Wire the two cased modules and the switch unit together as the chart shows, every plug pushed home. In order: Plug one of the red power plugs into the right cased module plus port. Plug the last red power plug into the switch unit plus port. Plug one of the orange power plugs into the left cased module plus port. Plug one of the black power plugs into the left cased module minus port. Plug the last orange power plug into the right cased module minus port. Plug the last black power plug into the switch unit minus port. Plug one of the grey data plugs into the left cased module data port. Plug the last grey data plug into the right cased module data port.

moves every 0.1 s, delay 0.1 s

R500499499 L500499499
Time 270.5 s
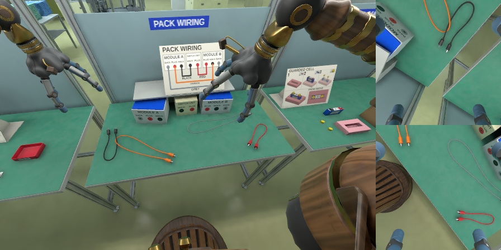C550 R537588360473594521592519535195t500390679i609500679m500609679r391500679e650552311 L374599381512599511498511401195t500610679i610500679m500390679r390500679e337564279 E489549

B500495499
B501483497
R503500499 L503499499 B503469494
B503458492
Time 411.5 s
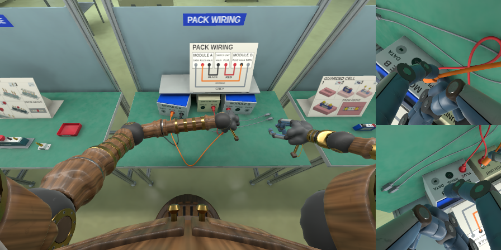C556 R623674358468568566463427557000t500535615i525500679m500492640r475500679e668555237 L568692382538575553476564427000t500466614i512500678m500508639r488500678e434642328 E500556

R525497504497505503500 L534501512506484506500e569483504
R517498502498503502500 L533502513505484506500e570483497
R507499500t500500507 L531503515505485505500e570481492
L524504516504488504500e561482490
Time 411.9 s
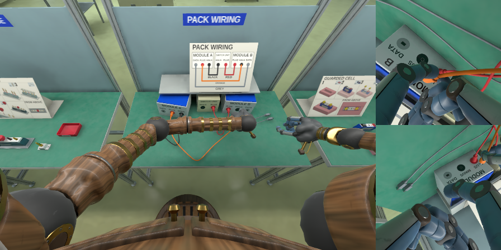C556 R633674359469569565471428563000t500535614i525500679m500492639r475500679e667546245 L584694390515574566489568427000t500466614i512500678m500508639r488500678e470633329 E500556

L516505515503491503500e547485489
L508503512502495502500
L501501505501498501500
Rt500499506
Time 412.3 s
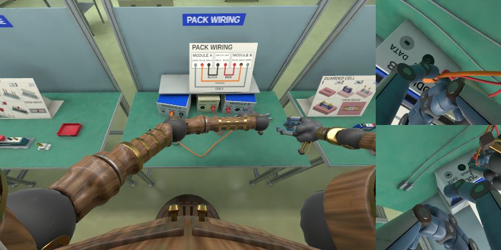C556 R633674359469569565471428563000t500535615i525500679m500492640r475500679e666546245 L589696395506572569493569428000t500466614i512500678m500508639r488500678e482628326 E500556

hold
hold
hold
Rt500500507
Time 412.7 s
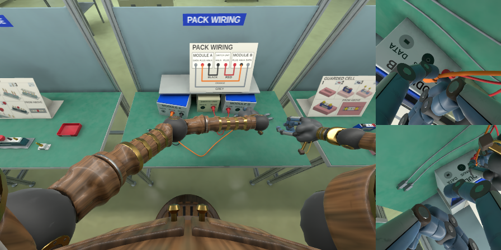C556 R633674359469569565471428563000t500534614i525500679m500492639r475500679e667546245 L589696395506572569493569428000t500466614i512500678m500508639r488500678e483629326 E500556

R498498498 L498499499
hold
hold
hold
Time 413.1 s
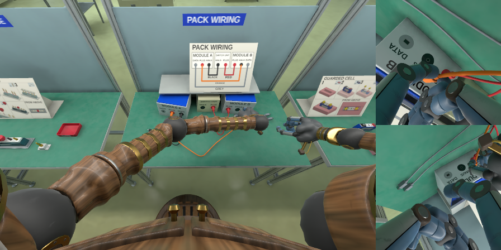C556 R633673359469569565471428563000t500535615i525500679m500492639r475500679e667546244 L589696395506572569493569428000t500466615i512500678m500508639r488500678e482629326 E500556

R499499499t500499506
L499500499
L500507501499499500500
L500516503498498500500
Rt500500507 L501520506498498500500
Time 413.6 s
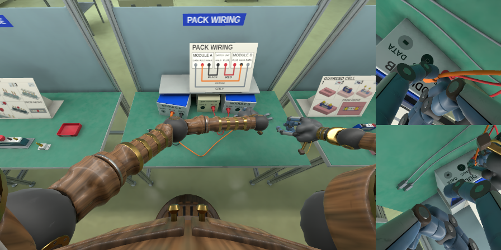C556 R633674359469569565471428563000t500534614i525500679m500492639r475500679e667546244 L589698396506573569493569428000t500466614i512500678m500508639r488500678e484629326 E500556

L501520510498498500500
L501515512498498500500
L501510513
L500505512499500499500
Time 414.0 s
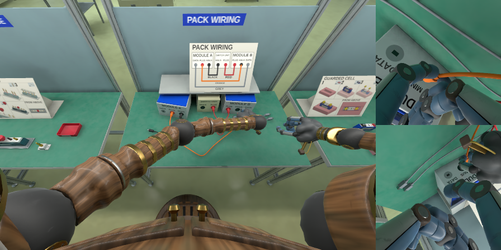C556 R633674359469569565471428563000t500535614i525500679m500492639r475500679e667546244 L590707400503575566496566425000t500466615i512500678m500508640r488500678e491628322 E500556

Rt500499506 L499502509
L499500504
hold
hold
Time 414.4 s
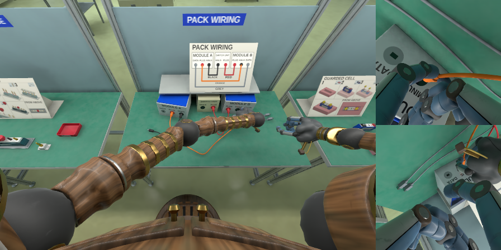C556 R633673359469569565471428563000t500535614i525500679m500492639r475500679e667546244 L590709405503576565496565424000t500466614i512500678m500508639r488500678e495626320 E500556

Rt500500507 L498499501
L498498504
L499498505
L499498505
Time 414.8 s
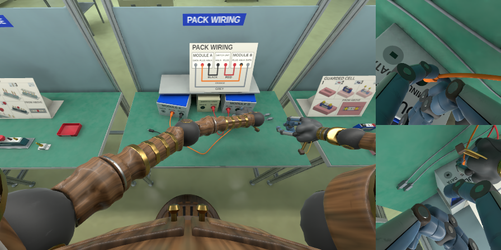C556 R633673359469569565471428563000t500535614i525500679m500492639r475500679e667546244 L590709406503576565496565425000t500466614i512500678m500508640r488500678e495626320 E500556

L499498505
Rt500499506 L500498504
L499498502
hold
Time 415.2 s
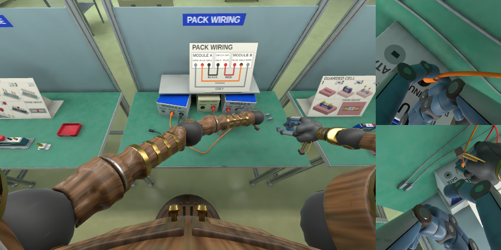C556 R633673359469569565471428563000t500535615i525500679m500492640r475500679e667546244 L591709408504576565496565424000t500466614i512501678m500508639r488501678e498624319 E500556

L497498501
Rt500500507
hold
L498497504
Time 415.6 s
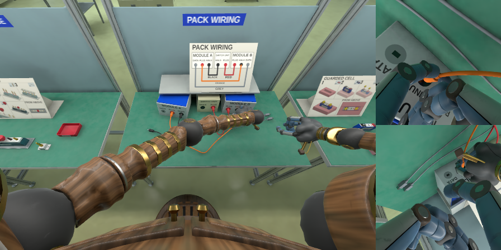C556 R633673359469569565471428563000t500535614i525500679m500492639r475500679e667546245 L591709409504576565496565424000t500466614i512501678m500508639r488501678e498624319 E500556

L498496508
L498496510
Rt500499506 L497497509
L497497510
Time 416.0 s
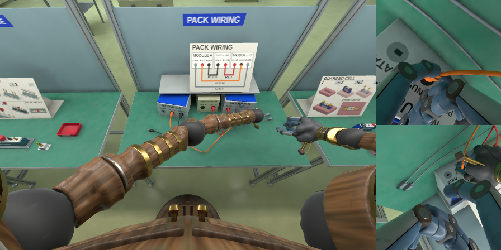C556 R633673359469569565471428563000t500535615i525500679m500492640r475500679e667546245 L591709411504576565496565424000t500466614i512504678m500508639r488504678e500622319 E500556

L497497511t500500507
L496496511
Rt500500507 L496497512m500508488
hold
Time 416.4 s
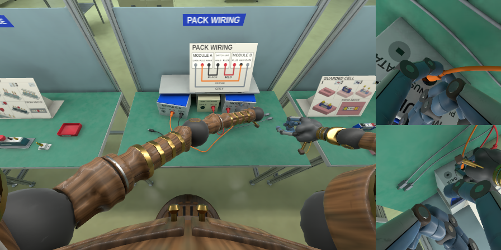C556 R633673360469569565471428563000t500534614i525500679m500492639r475500679e667546246 L592708414503576564496565424000t500465614i511510677m500508639r488511677e504620318 E500556

Lt500501506
L495498509
hold
Rt500499506
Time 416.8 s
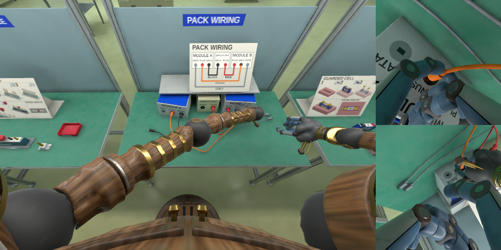C556 R633673360469569565471428563000t500535615i525500679m500492640r475500679e667546246 L592708414503577564496564424000t500466614i511512677m500508639r488512677e505619318 E500556

L494498509
L492498510
L491498511
Rt500500507 L491498511
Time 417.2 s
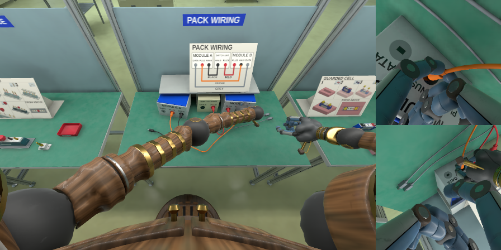C556 R633674360469569565471428563000t500534614i525500679m500492639r475500679e667546246 L591708414504577564496564424000t500466614i511512677m500509639r488512677e504620319 E500556

hold
hold
hold
hold
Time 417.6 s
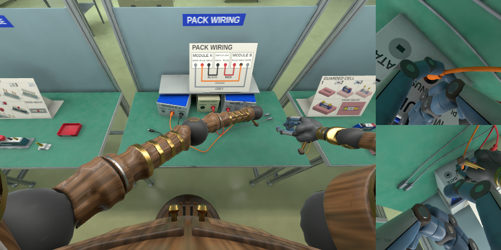C556 R633673360469569565471428563000t500535615i525500679m500492639r475500679e667546246 L591708415504576564496564424000t500466614i511511677m500508640r488510677e502620319 E500556

Rt500499506 L496501500
L498503493
L499502493t500500507i488492494r514492492
L498500496i488497493m500508487r515498491
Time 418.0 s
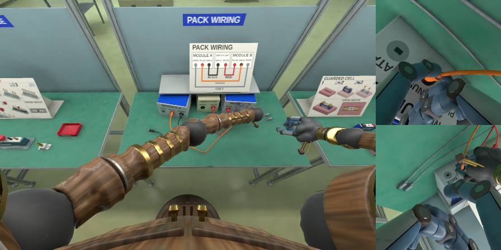C556 R633674360469569565471428563000t500535614i525500679m500492639r475500679e667546245 L591709412504576565496565424000t500466614i511503678m500509639r488502678e501622318 E500556

Rt500500507 L498499500i488500493
L498498503
L498498503t500500506m500508487
Li488497493
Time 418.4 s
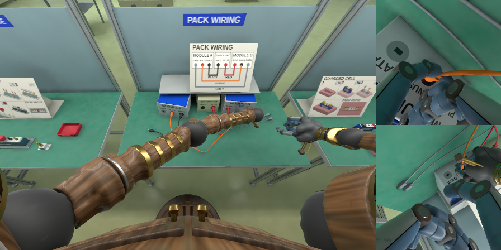C556 R633673359469569565471428563000t500535614i525500679m500492639r475500679e667546245 L591709413503576565496565424000t500465615i511505678m500508639r488505678e502621318 E500556

hold
Rt500499506
Lt500500507i508500501r493500501
Lr492500501
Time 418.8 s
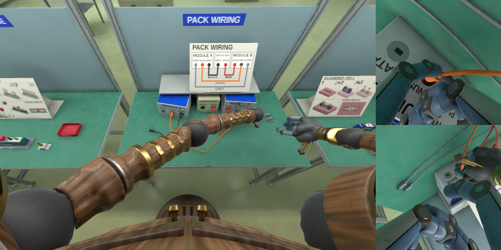C556 R633673360469569565471428563000t500535615i525500679m500492639r475500679e667546245 L591709413503576565496565424000t500465614i511505677m500508639r487505678e503621318 E500556

Li508500501
Rt500500507 Li508499500m500508488r492499500
Li508500500r492498500
Lt500501506i508500500r492499500
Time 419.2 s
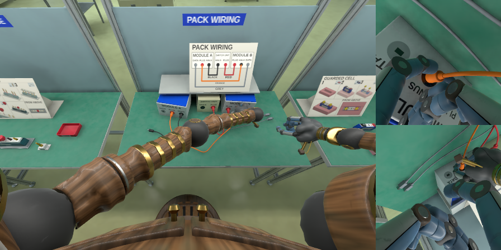C556 R633674359469569565471428563000t500535614i525500679m500492639r475500679e666546244 L591709413503576565496565424000t500465615i521505677m500508639r478504678e503621317 E500556

Li505498501m500508488r496498501
L497498498i502497501r500497501
Rt500499506 Li500496501
Lt500500507i499497500
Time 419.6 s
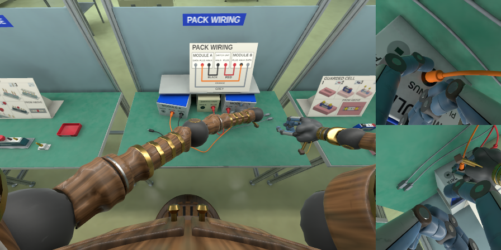C556 R633673359469569565471428563000t500535615i525500679m500492640r475500679e667546244 L591709413503576565496565425000t500465614i526503679m500508639r474502679e503621317 E500556

Li499498500r501499500
Lm500508488
Rt500500507 Lr500499500
hold
Lt500501506
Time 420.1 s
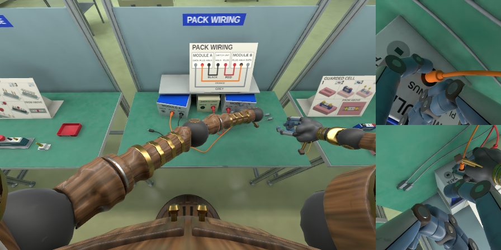C556 R633673359469569565471428563000t500535614i525500679m500492639r475500679e667546244 L591709413503576565496565425000t500465615i525500679m500508640r475500679e503621317 E500556

L497498497
L496497497
Rt500499506
Lt500500507
hold
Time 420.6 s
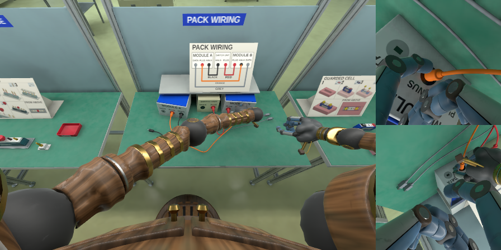C556 R633673359469569565471428563000t500535615i525500679m500492639r475500679e667546244 L591709413503576565496565424000t500465614i525500679m500508639r475500679e501622318 E500556

hold
Rt500500507 L494491493e491500508
L489484489e475505517
L482483489500502500500t500501506e466509519
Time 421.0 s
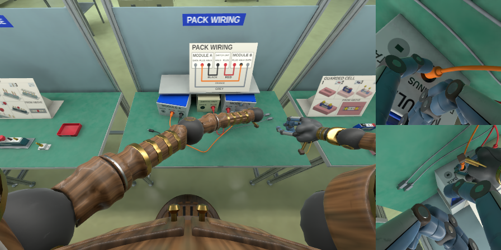C556 R632674359469569565471428563000t500535614i525500679m500492639r475500679e666546244 L589706411504575566496566425000t500465615i525500679m500508640r475500679e494623323 E500556

L476486489499505501500
L472487489499506501500
Rt500499506 L469489489499508501500
L463490488499511501500t500500507e445528502
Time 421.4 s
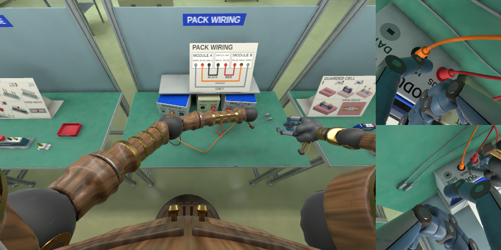C556 R633674359469569565471428563000t500535615i525500679m500492640r475500679e667546244 L578700406509576564488565425000t500465614i525500679m500508639r475500679e472630330 E500556

L456491488499513501500e441540489
L450492489499515501500e441545477
Rt500500507 L447493490499516501500e445545468
L446494491500516501500e453544459
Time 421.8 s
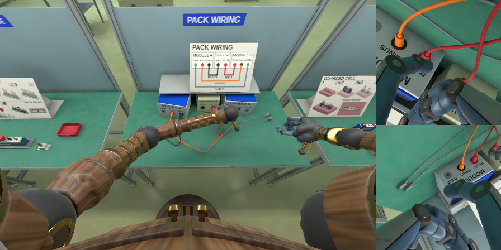C556 R633673359469569565471428563000t500535614i525500679m500492639r475500679e667546244 L558696401523577559470563428000t500465615i525500679m500508639r475500679e445650321 E500556

L447495491500516502500t500501506e463541453
L449496491500515502500e469532457
L450498492500515501500e468521467
Rt500499506 L450499494499515501500
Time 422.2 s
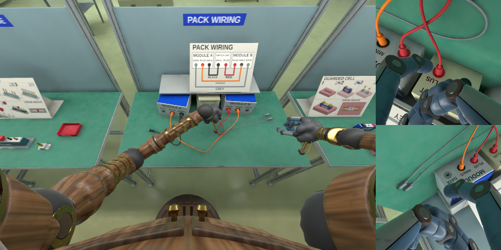C556 R633673359469569565471428563000t500535615i525500679m500492640r475500679e667546245 L537694397535578552453563438000t500465614i525500679m500508639r475500679e428664302 E500556

L450499494499514502500t500500507
L449499493499515502500
L448500492498516501500e467501485
Rt500500507 L446500492498517501500
